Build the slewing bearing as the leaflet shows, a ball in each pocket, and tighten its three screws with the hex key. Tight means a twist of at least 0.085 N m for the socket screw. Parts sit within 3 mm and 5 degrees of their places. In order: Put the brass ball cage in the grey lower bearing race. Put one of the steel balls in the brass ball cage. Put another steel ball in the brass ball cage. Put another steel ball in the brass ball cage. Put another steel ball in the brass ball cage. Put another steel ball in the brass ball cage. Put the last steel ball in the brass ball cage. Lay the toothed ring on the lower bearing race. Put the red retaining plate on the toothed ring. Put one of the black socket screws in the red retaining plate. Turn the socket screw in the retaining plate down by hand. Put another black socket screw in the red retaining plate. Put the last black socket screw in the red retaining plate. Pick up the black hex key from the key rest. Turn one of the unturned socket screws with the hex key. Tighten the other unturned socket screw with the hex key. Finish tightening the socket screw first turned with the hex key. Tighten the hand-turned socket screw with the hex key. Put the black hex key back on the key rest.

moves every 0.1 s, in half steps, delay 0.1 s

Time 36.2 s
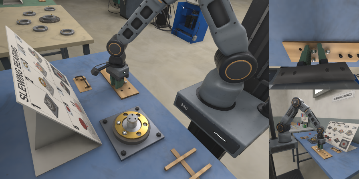C539 R485620400500600500431500573019e541507389

hold
hold
R498502502500500500495
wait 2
R500484498
R503466492500498502500
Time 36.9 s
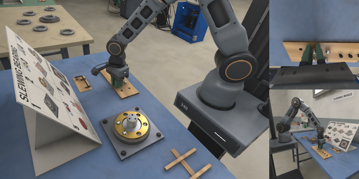C539 R485620400501600500431500573015e541507389

R510450479500490502500
R515446465500480500500
R518450445500472498500
R521456427500468498500
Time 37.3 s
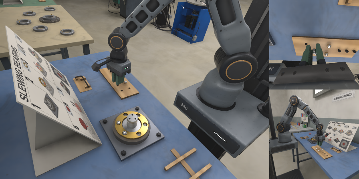C539 R487611396499600500426499567015e547502386

R526462414500466500500
R533468408498466500500
R533476406498464500500
R531484408498464500500
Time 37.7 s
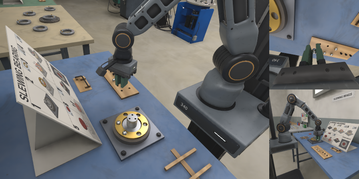C539 R492603379500600501412499548015e556497379

R531490408500464498500
R531494408500466498500
R529498408498466500500
R531498408498464500500
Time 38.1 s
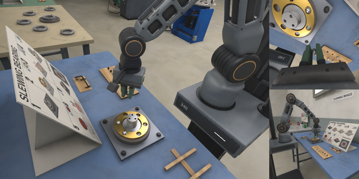C539 R499600360500600501403500524015e562495373

R533498408498464500500
R533502410500466500500
R528518416500474500500
R524532424498482498500
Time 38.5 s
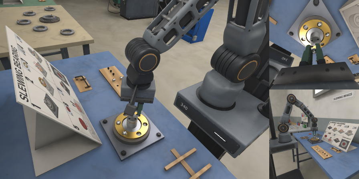C539 R505600341499600501400499499015e564494367

R514546449
R506552476498498500500
R500544494
R500530500500500500514
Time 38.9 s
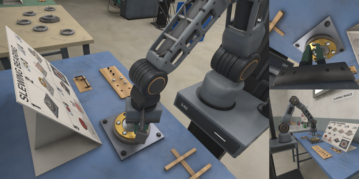C539 R509608330500600500400500491015e559497360

R500516502500500500505
hold
R500500500
hold
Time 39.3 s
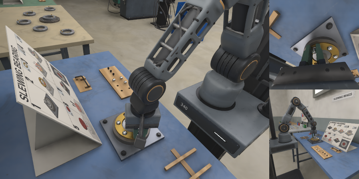C539 R509612330500600500400500491018e557499359

hold
hold
hold
R500482502
R502462504500502500505
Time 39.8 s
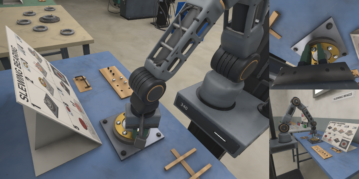C539 R509612330500600500400500491020e557499359

R499444520500510500500
R493440540500522500504
R488458559500532500500
R487482571500538500500
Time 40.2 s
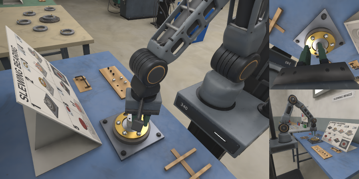C539 R508601336500600500400500501024e563495364

R487498575502540500500
R487500575502540500500
R485502575500540500500
R483502573500540500500
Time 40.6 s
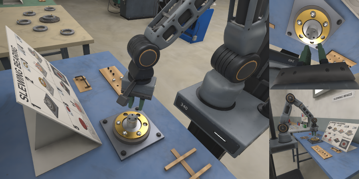C539 R505600351500600500405500530024e565493370

R483502573502540500500
R483502573502538500500
R483502573500540500500
R485504573500540500500
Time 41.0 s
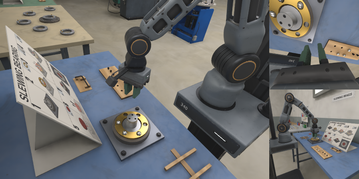C539 R502600367500600500417500556024e564493375

R487508571502540500500
R487512571502538500500
R485518571500538500500
R483520571500540500500
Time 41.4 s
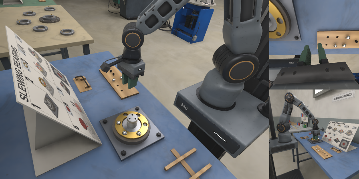C539 R499602382500600500436500577024e561494379

R485524569502540500500
R487528567502540500500
R487532565500540500500
R490538561500536500500
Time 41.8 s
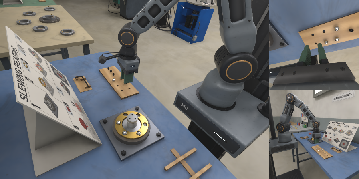C539 R496608396500600500462500592024e555497384

R490544549502524500500
R493550536502514500500
R497542518
R500530506
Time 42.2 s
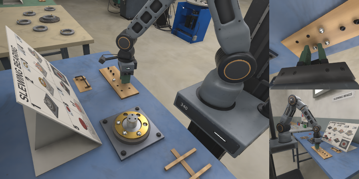C539 R494617406501600500477500597024e548502390

R500516500
hold
hold
R502500500500500500487
hold
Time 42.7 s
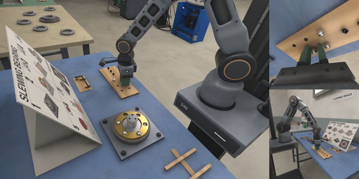C539 R494620406500600500477500597024e545504391

R500500500
hold
hold
hold
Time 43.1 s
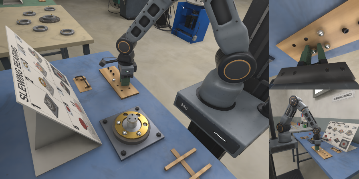C539 R494620406500600500477500597017e545504391

hold
hold
R500484498500500500495
R500466494
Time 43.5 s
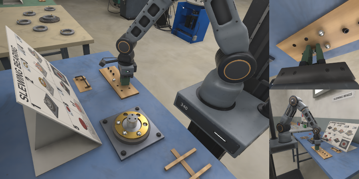C539 R494620406500600500477500597015e545504391

R504454478500510500500
R503454460500520500500
R503456436500528500500
R504462416500532500500
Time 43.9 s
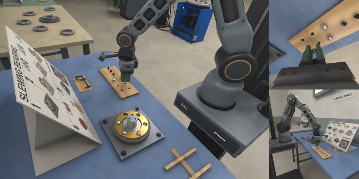C539 R494611400500600500486500599015e551500388

R505470404500534500500
R505478402498534500500
R505488404498534500500
R505496406498534500500
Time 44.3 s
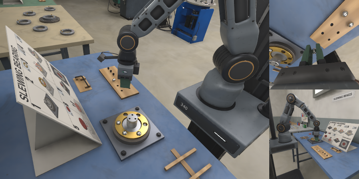C539 R495605381500600500511500599015e556497380

R503502406498534500500
R503504408498534500500
R504506416500534500500
R503510424500532500500
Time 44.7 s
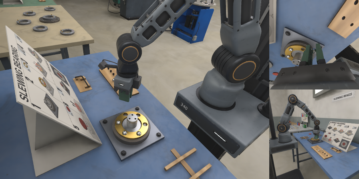C539 R496605361500600500535500594015e557497373

R502522444498522500500
R501534462498512500500
R499534484
R498526496500500500514
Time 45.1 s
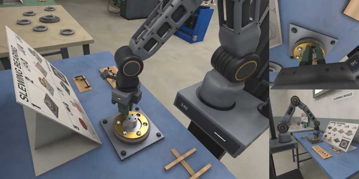C539 R497610351500600500548500588015e554499368

R500514502500500500505
hold
hold
hold
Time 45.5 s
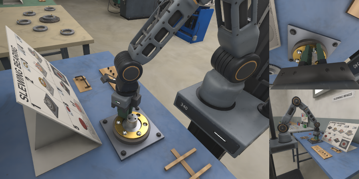C539 R497613351500600500548500588023e551500367

hold
hold
hold
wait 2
R500484500
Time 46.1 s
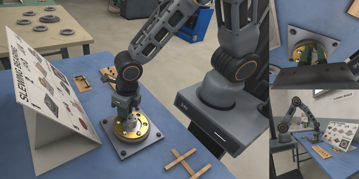C539 R497613351500600500548500588020e551500367

R500470502500498500504
R497464516500490500500
R491470535500482500503
R481476565500474500500
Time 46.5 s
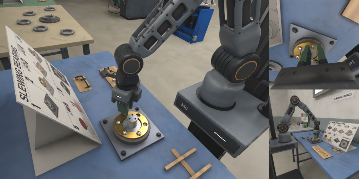C539 R496607353500600500544500590024e554498368

R474484586500472500500
R473494594500472500500
R473500590500470500500
R473504590500470500500
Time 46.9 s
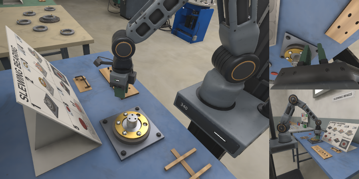C539 R491604370500600500525500597023e554498375

R473508592502470500500
R473512592502470500500
R473516590502470500500
R476518584500470500500
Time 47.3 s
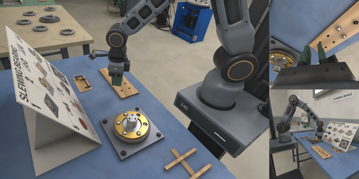C539 R486606389500600500503500600023e550500382

R478520579500470500500
R481524567502470500500
R484530555502474502500
R489540535502484502500
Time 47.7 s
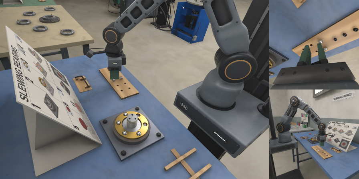C539 R481611405501600500481500598023e544505389

R494548522
R497542510
R500528504500500500500
R500512500
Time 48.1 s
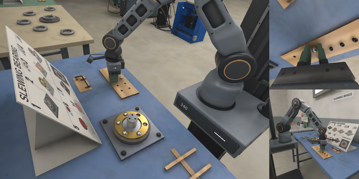C539 R480619409500600500477500597023e539510393

hold
hold
R500500500500500500488
hold
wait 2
